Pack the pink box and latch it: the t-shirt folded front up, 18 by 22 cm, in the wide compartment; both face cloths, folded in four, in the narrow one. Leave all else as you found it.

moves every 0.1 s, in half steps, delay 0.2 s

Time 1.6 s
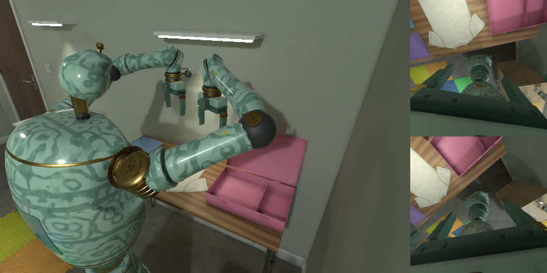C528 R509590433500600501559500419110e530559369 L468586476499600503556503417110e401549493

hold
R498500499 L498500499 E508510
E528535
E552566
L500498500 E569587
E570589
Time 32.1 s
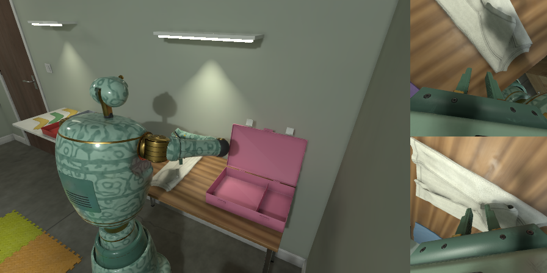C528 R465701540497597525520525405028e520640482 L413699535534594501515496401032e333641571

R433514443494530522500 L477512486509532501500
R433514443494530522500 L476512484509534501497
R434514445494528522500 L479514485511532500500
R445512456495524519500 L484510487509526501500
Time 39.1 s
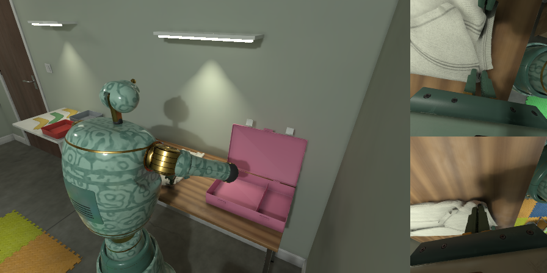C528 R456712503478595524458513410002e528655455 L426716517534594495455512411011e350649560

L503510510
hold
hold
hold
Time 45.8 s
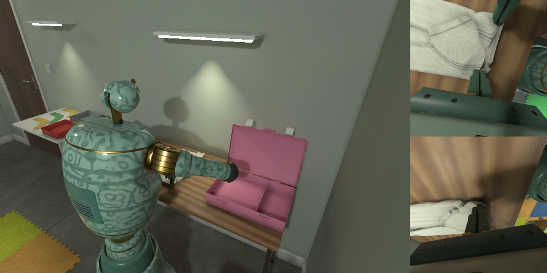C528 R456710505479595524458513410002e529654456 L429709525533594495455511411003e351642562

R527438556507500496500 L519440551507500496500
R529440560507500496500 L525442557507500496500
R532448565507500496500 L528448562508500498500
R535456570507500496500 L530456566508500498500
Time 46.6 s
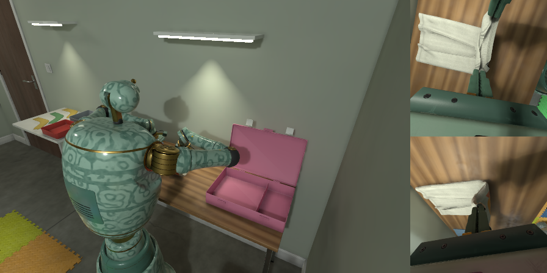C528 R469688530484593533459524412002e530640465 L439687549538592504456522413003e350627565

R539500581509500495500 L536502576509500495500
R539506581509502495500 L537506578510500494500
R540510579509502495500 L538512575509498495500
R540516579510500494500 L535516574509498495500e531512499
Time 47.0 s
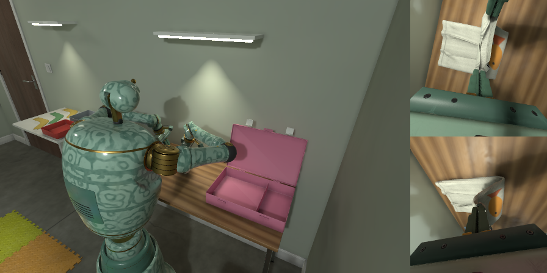C528 R477687548486592538460530413002e526638471 L447686566541591509456528415003e354627565

R539522577510500494500 L535524574510500494500e533516498
R537528573509500495500 L534530573509500495500
R532536569507500496500 L532536565509500495500
R528542562507502496500 L528542558509500495500
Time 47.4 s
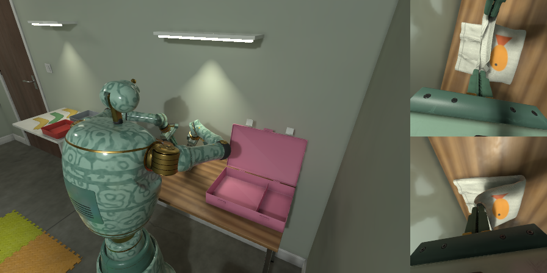C528 R486690566490590543461536415002e520639479 L455689583544589515458535416003e362630565

R524546551509502495500 L523546549507500496500
R522548543507500496500 L519548542505498497500
R517550534505500497500 L516550532505498497500
R513552527 L513550527505500497500
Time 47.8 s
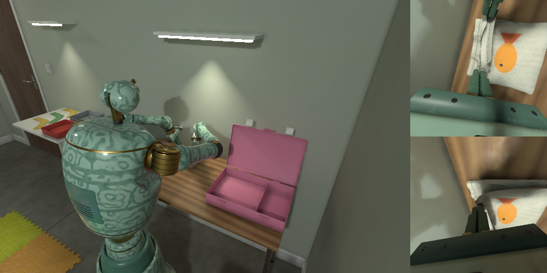C528 R492699580492588547461541417002e511644486 L462698596546587518458539418003e370637563

R510542522503500498500 L509544520
R506530515503500498514 L505532513502500499515
R505516509501500497512 L505516509502500499511
R506506506501500497520 L506506506502500499517
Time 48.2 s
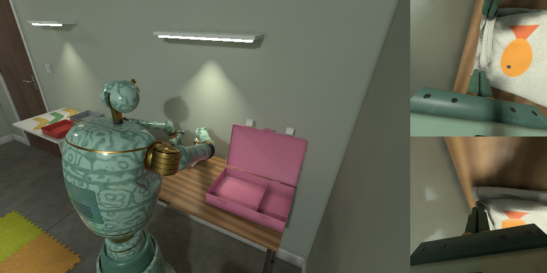C528 R495709587492587549462543418002e502648491 L465708602548586520459542419003e377644560

R504500507 L503500505
R503496505 L501496506
R502482503 L502482503
R501466497 L499466498
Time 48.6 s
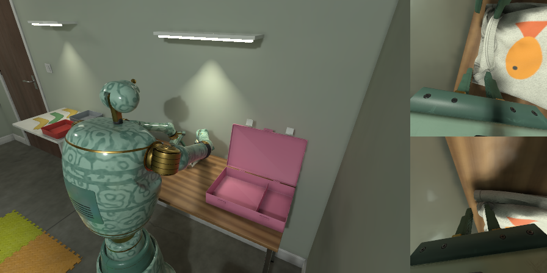C528 R497712589493586550463544419028e498648493 L466711604548585521459542419028e380646558

R494450485497500504500 L492450486497500502500
R484444468492500507506 L485444469491500505505e471462518
R471460440485500511500 L475460443483500507500e464466518
R458484416478500514505 L465482421475500509505e459480514
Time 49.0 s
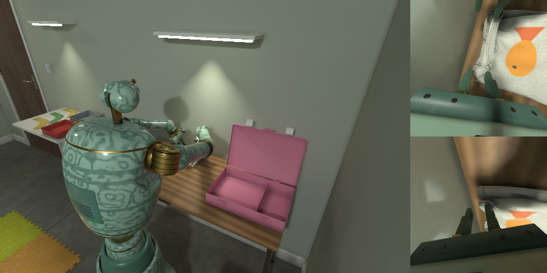C528 R496705588492587550462543418028e502645492 L465704604547586520459542419028e378642560

R454496406476498518500 L459496411474502510500e459488509
R453500405478498517500 L458502409476502511500
R453510405484498512500e538518453 L458510409482502508500
R456522410490498506500 L457518412487500505500
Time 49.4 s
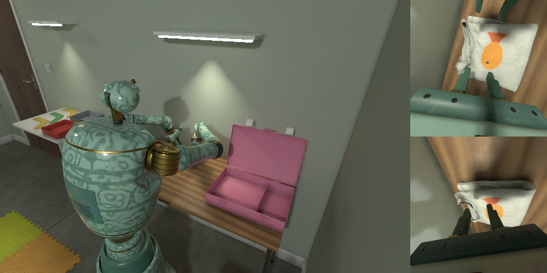C528 R489699572484591538459528413037e514643484 L459699589542590507457527414037e369637563

R463522427493500504500 L466520427
R472518447497500504504 L474516446
R485510469 L487510468
L496504489498502501500
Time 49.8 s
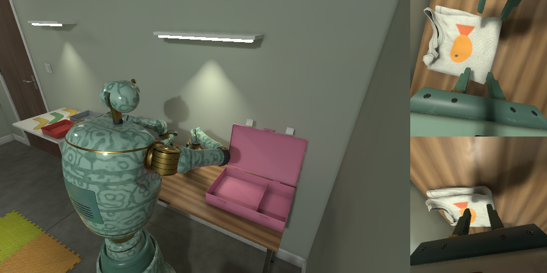C528 R480703554479593530458519411037e521647474 L450702571539592499457517412037e360637564

R500500500498500501497
hold
L500498500
hold
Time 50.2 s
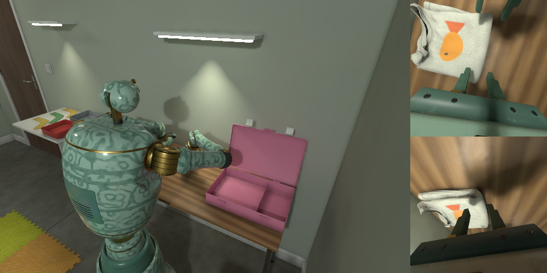C528 R478704550478593530458518411038e523648472 L449704567538592498456516412037e358638564

hold
hold
R500522500 L499520503
R499544503500502500500 L499542507500502500500
R498550505 L499548507
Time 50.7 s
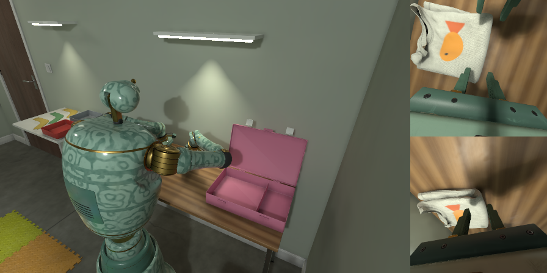C528 R478704550478593530458518411038e522648472 L449704568538592498456516412037e358638564

R498546505500502500500 L499544507502502499500
R498536501 L499536503
R499524498 L500526500
R499512498
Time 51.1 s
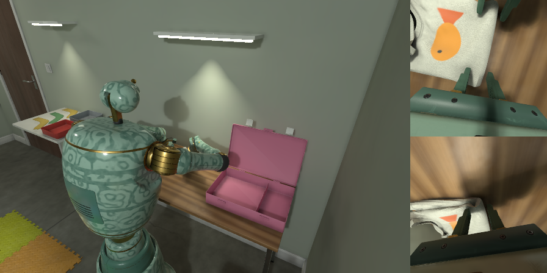C528 R478715551478593529456517412038e520653472 L449714569538592497454516413037e360643562

R500506500500500500492 L497510499501500502492
R503504505 L500510504
R505504509498500501490 L501512506498500501490
R505504509 L503512510
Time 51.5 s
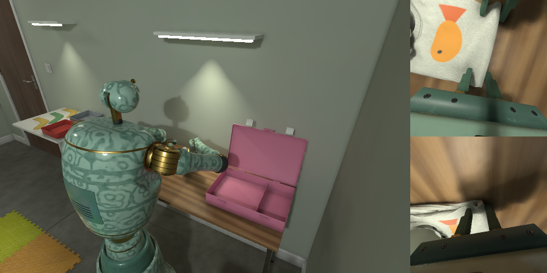C528 R478718551478593530456518412030e519654472 L449716570539592499454518413030e360645562

R504506511500500500490 L502514508497500502490
R507506512 L504514511
R508508509497502499494 L501516511499500503493
R507508508497502499494 L500516509499500503493
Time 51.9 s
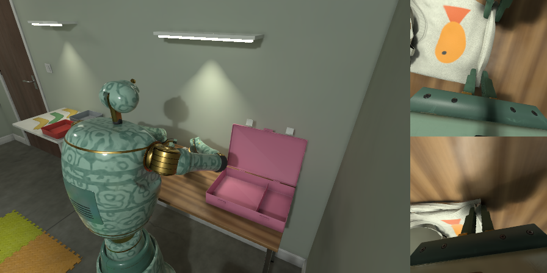C528 R479717554478593530457518412012e518654474 L450715572539592498454518413013e361645562

R503506505 L498514505499500503495
R505490509 L501498511499500503495
R508474514 L504482516
R509462516 L507468517
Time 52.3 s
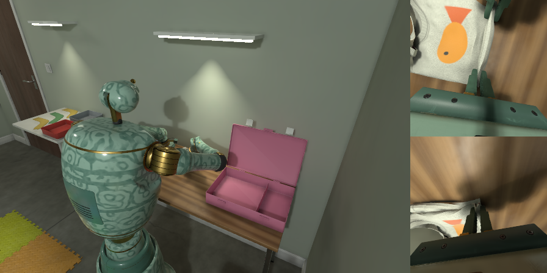C528 R479717555478593530456518412009e517654475 L451715573539592497454517413008e362645562

R507458512 L505460513
R504472507 L504474507
hold
hold
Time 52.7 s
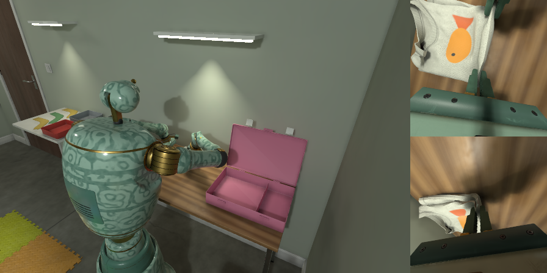C528 R481709558478593529456518412008e518650477 L452709576538592497454517413007e363642563

L499498498
hold
hold
R502500499
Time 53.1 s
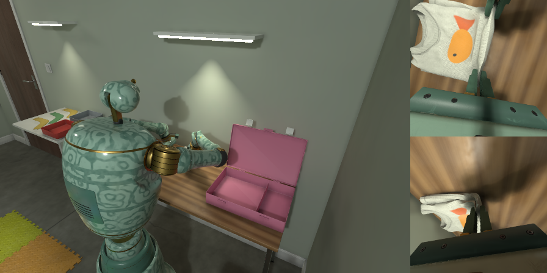C528 R481709558478593529456517412008e518649477 L452708576538592497454517413007e363642563

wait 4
R504478503 L503478505e503482505
R508454509 L507454512
R510432517 L509432520
R509418520 L510418522
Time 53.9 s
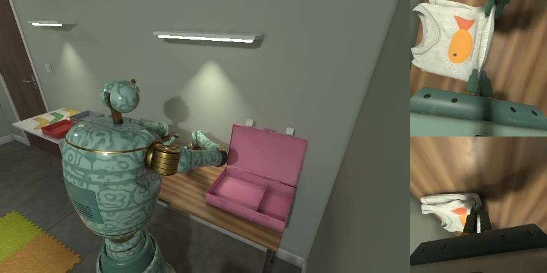C528 R481708558478593529456517412008e518648477 L452707577538592497454516413007e363640563

R511410519 L513410520
R513408515500498500500 L516408516
R517408502 L518408504500498500500
R521410488498496501500 L520408487498496501500
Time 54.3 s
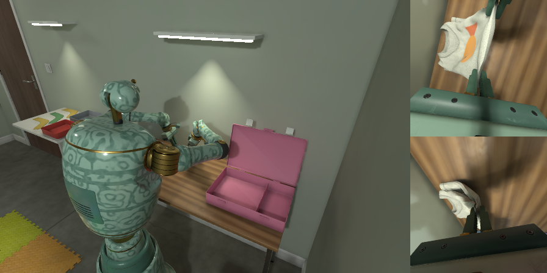C528 R484691563478593529456517412008e519639480 L455690581538592497454517413007e365631565

R525416470497494502500 L523414464499494503500e518442499
R527422455495492503500 L525422447499492503500e519442496
R529432440495492503500 L525434431497492502500e519450494
R527440430495492503500 L525440422497492502500
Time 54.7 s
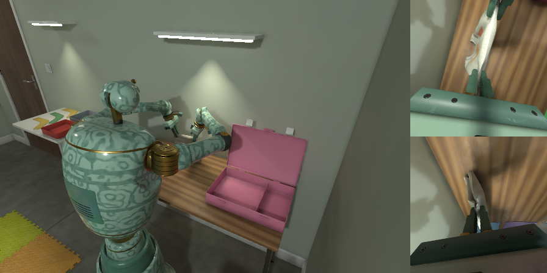C528 R488671560477593528458516411008e523627479 L460670579538592498457516411007e369620565

R529448424495490503500 L525446415497492502500
R530452423495490503500e531482446 L525450417497492502500
R524460436494492501500 L521460431497492502500
R515472453496492500500 L515468448497494502500
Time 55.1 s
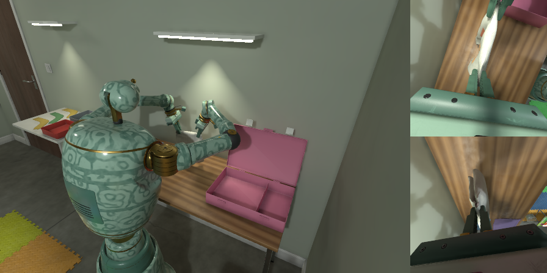C528 R495657546473593523464513408008e531620468 L465656562537593499463514408007e374609563

R507486475 L505484472
L502494492
R500500500498500501500
hold
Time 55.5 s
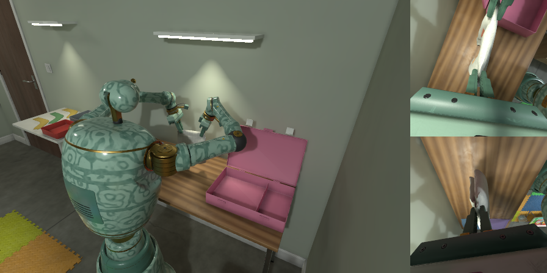C528 R499651536471594520469510406008e535617460 L469649551535593499467511406007e378602561

hold
hold
hold
hold
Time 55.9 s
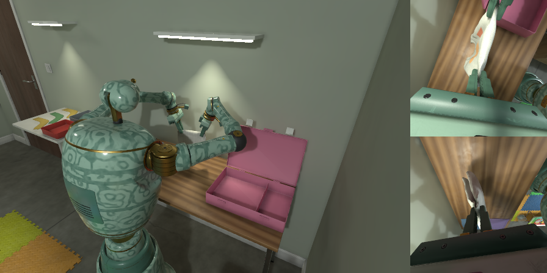C528 R499651536471594519468510406008e535617460 L469649551536593498466511407007e378602561

B500499500
B501493497
B501482493
B501471489
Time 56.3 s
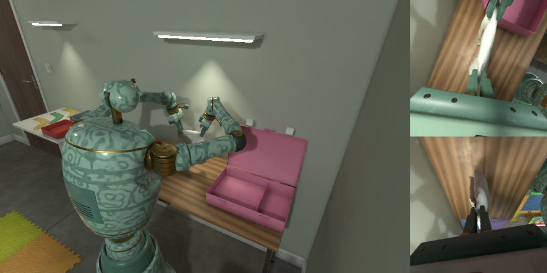C528 R499651536471594519468509406008e535617460 L469649551536593498466511407007e379602561

B502462485
B503455482
B503449479
B503445478
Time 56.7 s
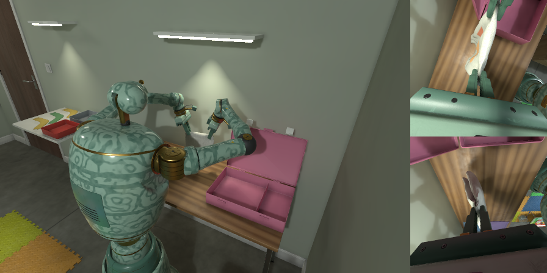C528 R513651527472594520465509407008e546617451 L483649543536593497463511408007e393602556

B503443478
B502444478
B502447479
B503453481
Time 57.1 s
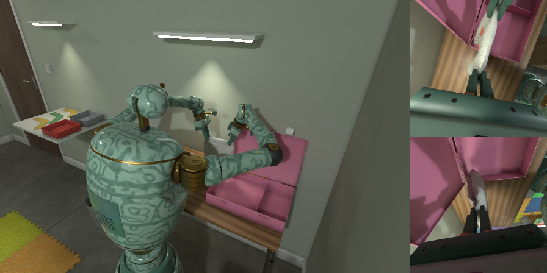C528 R540651509473594522459509409008e568617430 L511650527535593495457511410007e422602546

B502460484
B502469487
B501480491
B500490496
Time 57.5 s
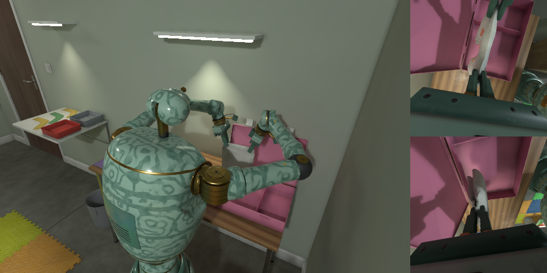C528 R563651491474594523454509412008e586617411 L535650510535594493452511413007e447602534

hold
R496498501
hold
hold
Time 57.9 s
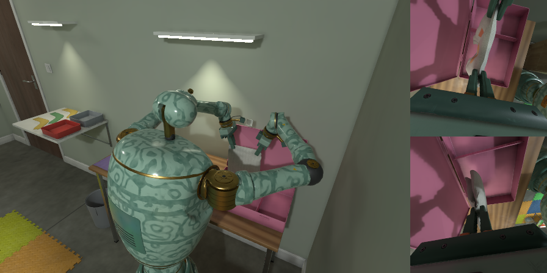C528 R568651486475594524453510412008e590617405 L541649506535593492451511414007e454602531

hold
hold
hold
hold
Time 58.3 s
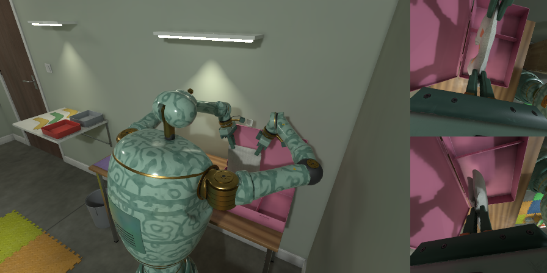C528 R568651486475594524453510412008e590617405 L541649506535593492451511414007e454602531

hold
hold
hold
hold
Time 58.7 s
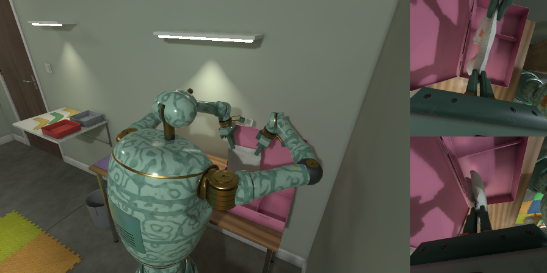C528 R568651486475594524453510412008e590617405 L541649506535593492451511414007e453602531

hold
hold
hold
hold
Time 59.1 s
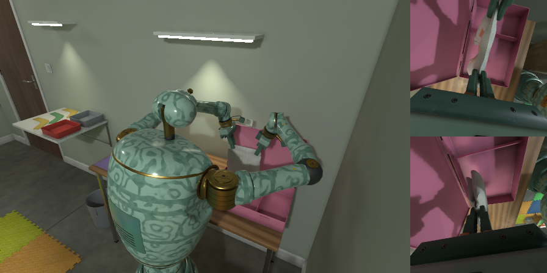C528 R568651486475594524453510412008e590617405 L541649506535593492451511414007e453602531

hold
hold
hold
R502516499502500499500 L502516499502500499500
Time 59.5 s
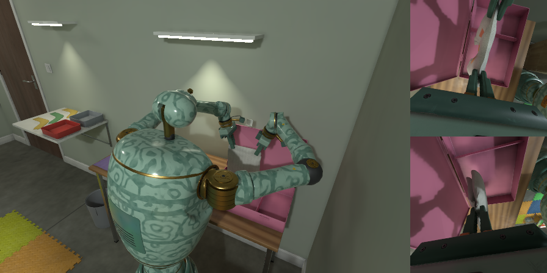C528 R568651486475594524453509412008e590617405 L541649506535593492451511414007e453602531

R504534502505500496500 L503534500505500496500
R509550508509500495500 L507550505507500496500
R514558514512500496500 L510558512511500494500
R517554525512500493500 L516554523512500493500
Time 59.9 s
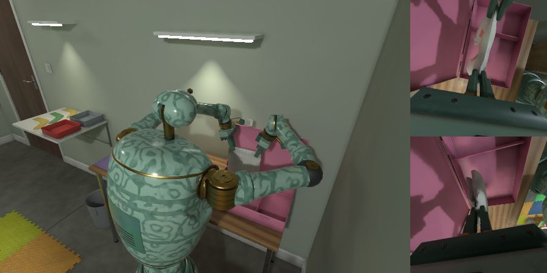C528 R569655486476594525453511412008e590620405 L541653506536593494451513414007e454605532

R519546533514502491500 L518546532514500491500
R512550521511502494500 L509550521511500494500
R501554502507500496500 L498554501507500496500
R492554481 L488554482
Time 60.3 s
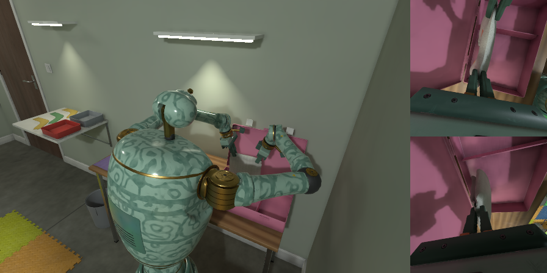C528 R572667492481592534454522414008e590627404 L545665511540591502452523415007e455612532

R485552469500500500500 L480554470500500500500
R478550461498500501500 L477550462
R475550456497500503500 L473548457497500503500
R474548452 L471546452
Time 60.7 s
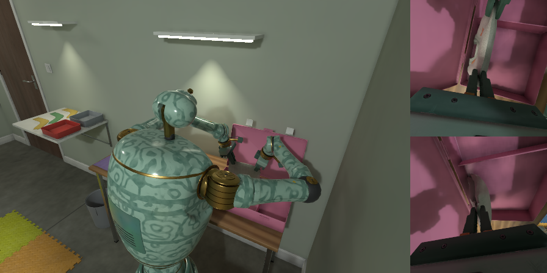C528 R571679489482591536454524415008e590633399 L543677508542591504452526416007e455618533

R474546452496500501500 L472546450496500501500
R474546452496500501500 L474546452496500501500
R473546455495500504500 L475544456497502503500
R475542456495500504500 L475540456495502504500
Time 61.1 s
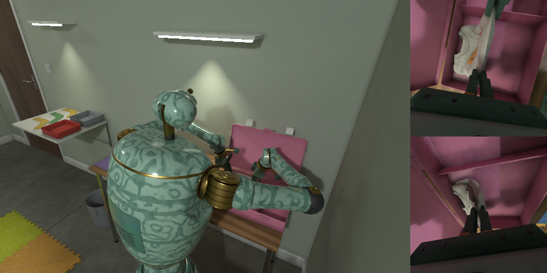C528 R566690479481592534454522414008e590638391 L537688498541591502452523415007e455624533

R476540458494500502500 L476538458495500504500
R479538458494500502500 L477538459495500504500
R478536461494500505500 L476536461493500504500
R478534461494500505500 L477534462493500504500
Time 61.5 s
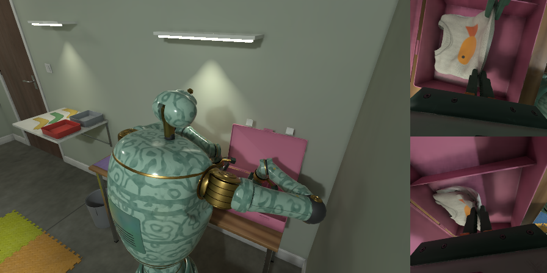C528 R560700469479593531453518413008e589642385 L532698488539592499451520415007e456630531

R480534462494500502500 L477536462494500502500
R480534462494500502500 L478536461495500504500
R481534464494500502506 L481530464495500504503
R487520477494500502500 L487518477494500502500
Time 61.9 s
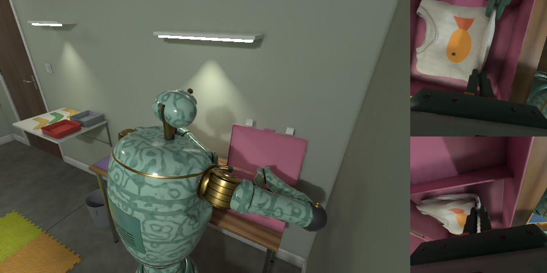C528 R556708461476593527453513413008e588645380 L527706480536593495451514414007e457637530

R494506492497500503510 L492506491496500501510
R499500498498500501500 L496500498498500501500
R499496498498500501500 L499498498498500501500
R499484498 L502486499
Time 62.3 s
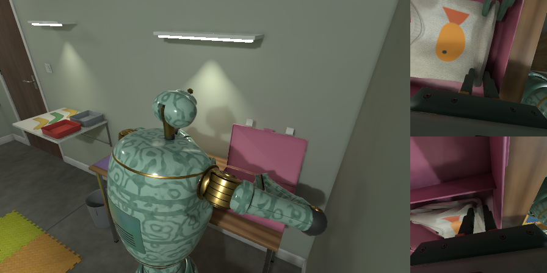C528 R553713456474594523453509412020e588646378 L524711475535593492451510413021e457641529

R500470500 L501470502
R501456502 L501454502e505460506
R500442503500500500504 L503442503
R501428504 L502428506
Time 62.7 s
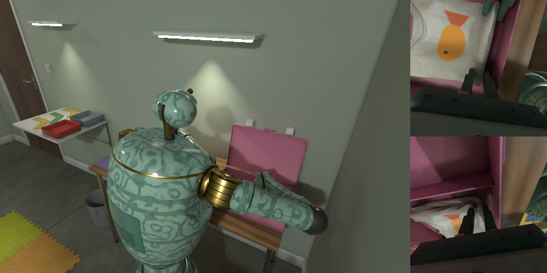C528 R553710455474594523452508412021e588645377 L524708475534593491451510413021e457638529

R500422513 L500422516500502503505
R491438533494504499500 L487436541499506506500
R478460552490508500500 L473460568498508507500
R470484561489510499500 L460482584496510508497
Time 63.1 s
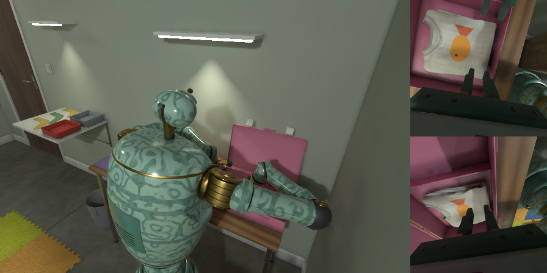C528 R553695457474594523452508413025e590639378 L525693477534594491450509414024e457626531

R467498561489512499503 L454498586496512511500
R467504561489512499500 L453506588497512513500
R465506562489512499496 L451506589497512513500
R464504560489512499500 L451506589496512511500
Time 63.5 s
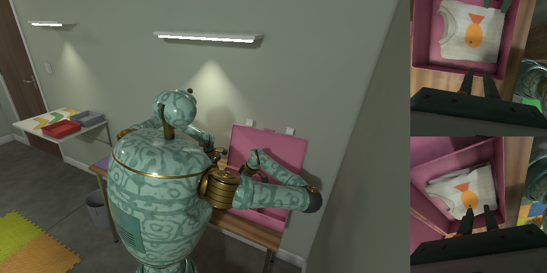C528 R547690469476596517446501416027e589639396 L517688494527595486444504418023e442622538

R464502558489512499500 L453506588496512511500
R471502547492510499500 L461504573498510510504
R479502535494508499500 L473502553501508507500
R488500517497504500500 L486502527501504504497
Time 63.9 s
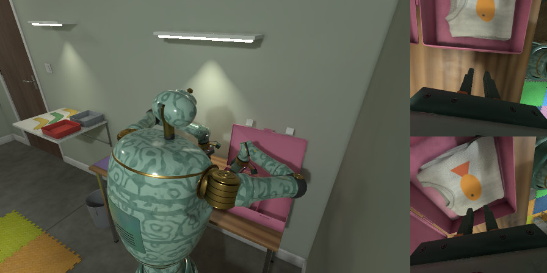C528 R539691483478597510438494422023e584639415 L507689513517597481436496423023e429623540

hold
hold
hold
hold
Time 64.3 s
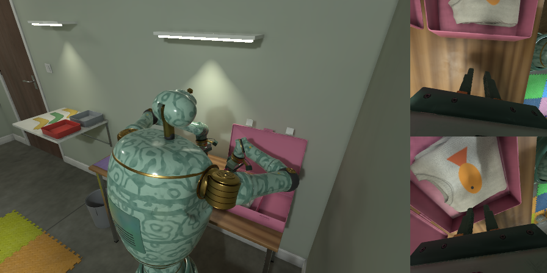C528 R536691488478597507436491424023e581639422 L503690521514597480433494426024e426623540

hold
hold
hold
L502498499
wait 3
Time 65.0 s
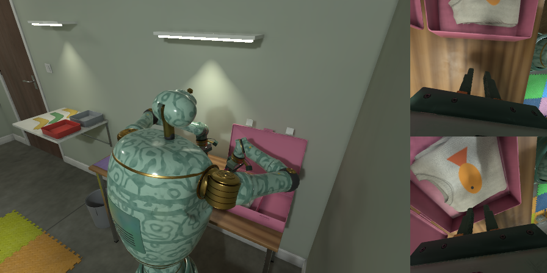C528 R536691487478597507436491424023e581639421 L503690521513597480434494426024e426623540

B500501500
B500504501
B499510502
B499516502
B499521503
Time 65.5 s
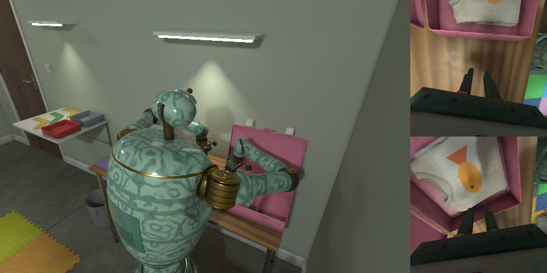C528 R535691488478597508436491424023e581639422 L502690521513597480434494425024e426623541

R498500501 B498526504
B497530505
B497535506
R497498500 B497540507
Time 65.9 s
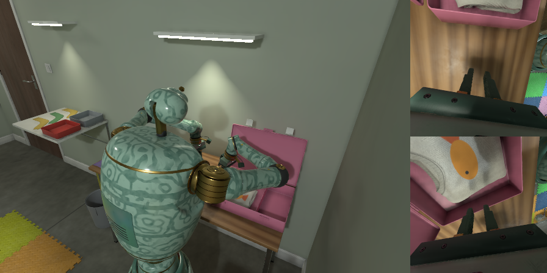C528 R526691495478597507437491423023e573639428 L493690528514597480434494425024e417623546

B497544507
B496547508
B496551508
B496554509
